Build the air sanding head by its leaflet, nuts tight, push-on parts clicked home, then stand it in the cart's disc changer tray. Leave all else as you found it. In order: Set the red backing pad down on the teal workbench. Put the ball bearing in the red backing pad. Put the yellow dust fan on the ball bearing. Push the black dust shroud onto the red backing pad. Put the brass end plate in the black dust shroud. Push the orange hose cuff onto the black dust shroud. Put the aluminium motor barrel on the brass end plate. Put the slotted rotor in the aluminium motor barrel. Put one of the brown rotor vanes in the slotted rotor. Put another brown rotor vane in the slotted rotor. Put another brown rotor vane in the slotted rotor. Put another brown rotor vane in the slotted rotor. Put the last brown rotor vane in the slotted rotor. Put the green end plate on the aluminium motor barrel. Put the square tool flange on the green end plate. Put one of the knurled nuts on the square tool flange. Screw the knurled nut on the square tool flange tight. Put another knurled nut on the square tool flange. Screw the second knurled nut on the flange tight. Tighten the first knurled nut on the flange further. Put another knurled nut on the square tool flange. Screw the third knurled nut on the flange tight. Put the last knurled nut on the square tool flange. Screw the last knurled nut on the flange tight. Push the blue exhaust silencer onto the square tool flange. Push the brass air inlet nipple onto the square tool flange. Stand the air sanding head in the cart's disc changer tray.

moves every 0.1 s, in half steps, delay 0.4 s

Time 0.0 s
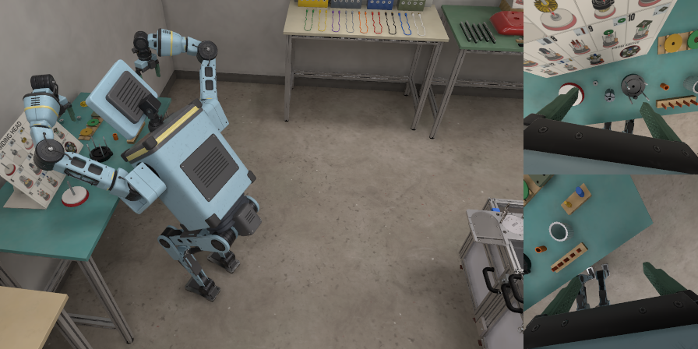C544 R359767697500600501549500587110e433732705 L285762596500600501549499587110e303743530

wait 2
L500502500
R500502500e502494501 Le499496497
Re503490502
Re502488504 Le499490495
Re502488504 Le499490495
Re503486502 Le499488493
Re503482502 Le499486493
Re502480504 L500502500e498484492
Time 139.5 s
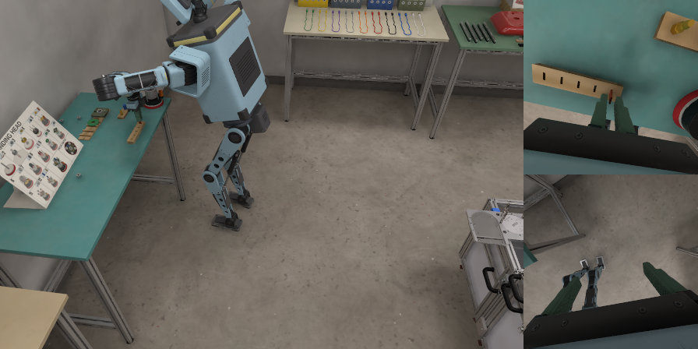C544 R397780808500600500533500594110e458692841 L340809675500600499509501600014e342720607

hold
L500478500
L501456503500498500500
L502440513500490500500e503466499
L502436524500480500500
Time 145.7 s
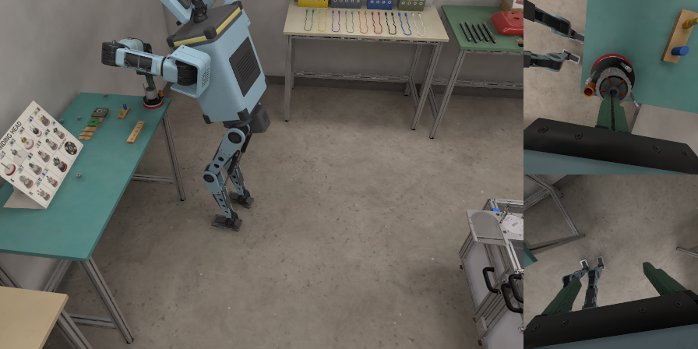C544 R397780808500600500533500594110e458692841 L346795732500600500401500515002e336711662

L500466500
L489450491
L468446475
L444462457
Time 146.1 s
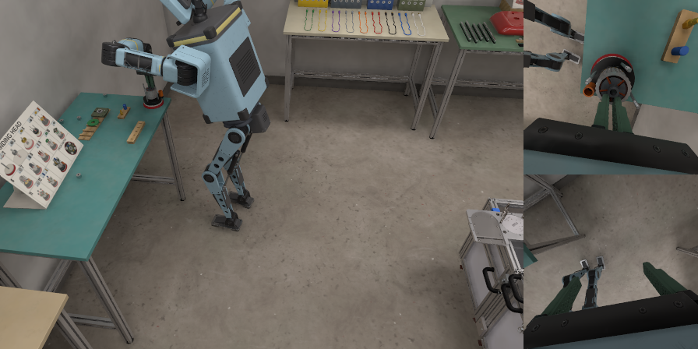C544 R397780808500600500533500594110e458692841 L346795732500600500401500515008e336710662

L425486441
L416508434498498499500
L414518433e495512440
L415522435500498500540e497514448
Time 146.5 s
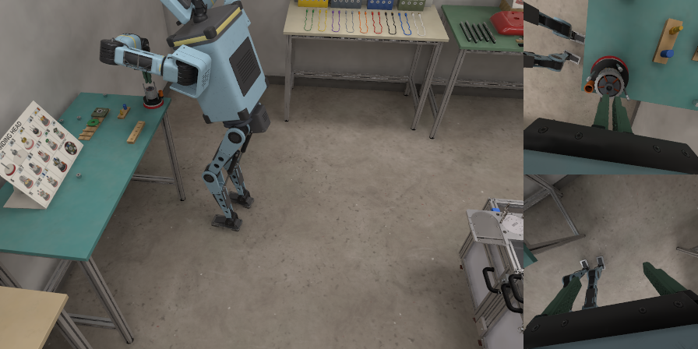C544 R397780808500600500533500594110e458692841 L341785728499600500401499516008e335705654

L415528435500498500540e499520449
L418532435500498500540e500524456
L418538435500498500540
L418538437499498502532
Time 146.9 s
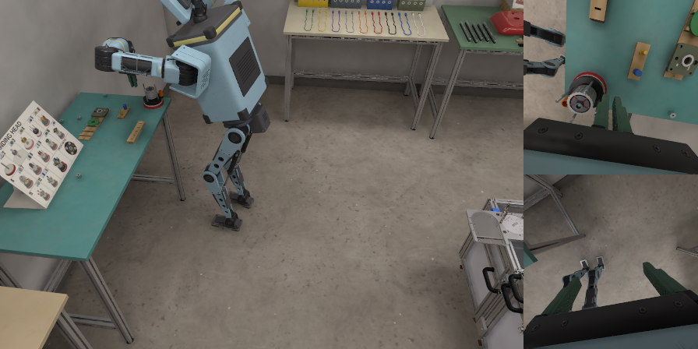C544 R397780808500600500533500594110e458692841 L323787713500600500401500515008e334708641

L418538437
L418540437500498500500
L418540437
L422538439
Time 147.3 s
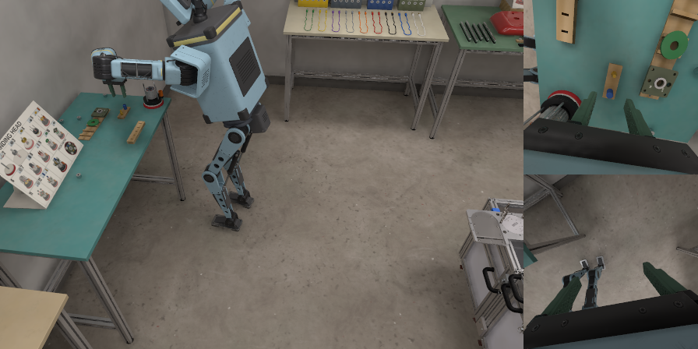C544 R397780808500600500533500594110e458692841 L306794699501600500401501513064e334714633

L427536442501498503500
L439532454
L456528468
L474522481
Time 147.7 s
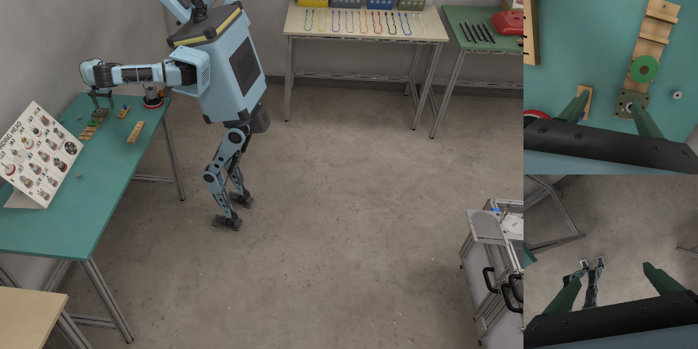C544 R397780808500600500533500594110e458692841 L288802685501600500401501512074e334722630

hold
hold
hold
hold
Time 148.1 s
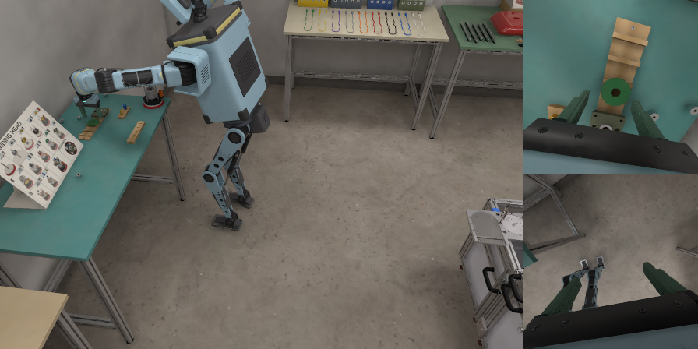C544 R397780808500600500533500594110e458692841 L277809676500600500401500511074e334728632

L497512501
L496522502498498499500
L500526504
L501520503
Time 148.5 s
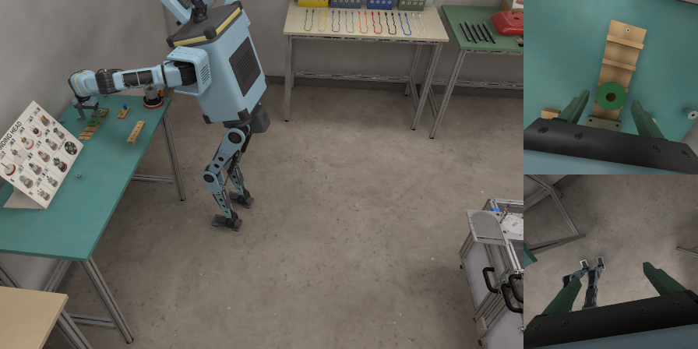C544 R397780808500600500533500594110e458692841 L276810675500600500401500511074e334728632

L500512500
hold
hold
L500500500500500500460
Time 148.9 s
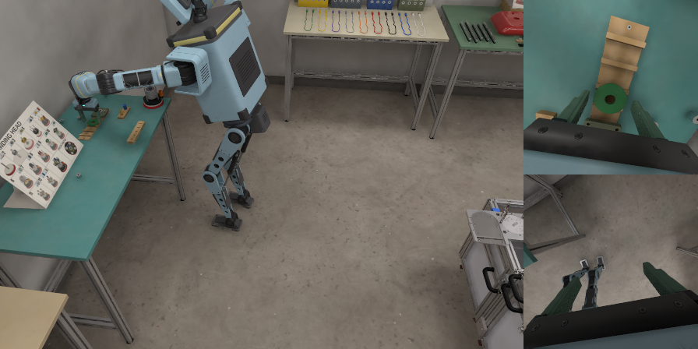C544 R397780808500600500533500594110e458692841 L276814676500600499401501510074e334731635

L500500500500500500460
L500500500500500500460
L500500500500500500490
L500500500500500500490
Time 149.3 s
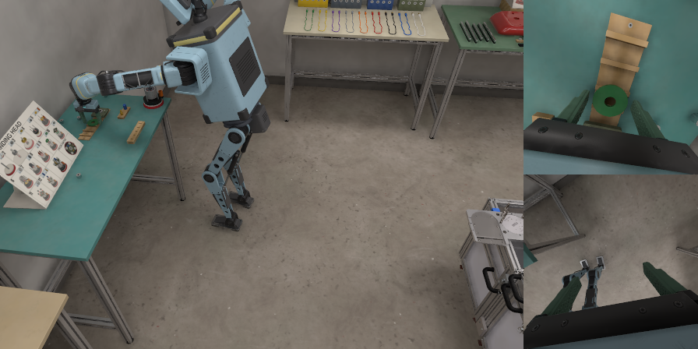C544 R397780808500600500533500594110e458692841 L276815676500600499401500510069e334732635

L500500500500500500490
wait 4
L503480502
L511462509500498500500e500466488
L531452522500494500500
L553456537500490500500
L567460547500486500500
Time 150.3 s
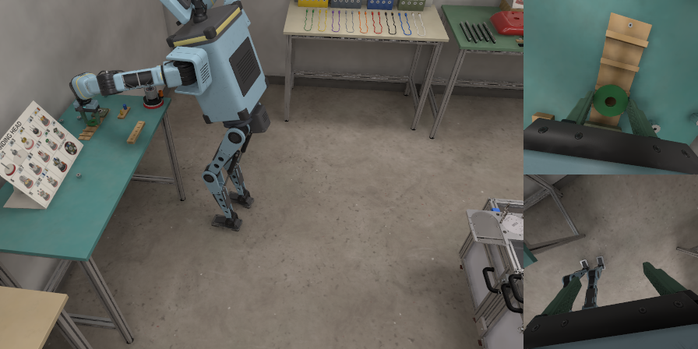C544 R397780808500600500533500594110e458692841 L276815676500600499401500510059e334731634

L576464552500484500500
L578464553501484498500
L579464556501484498500
L579464556501484498500
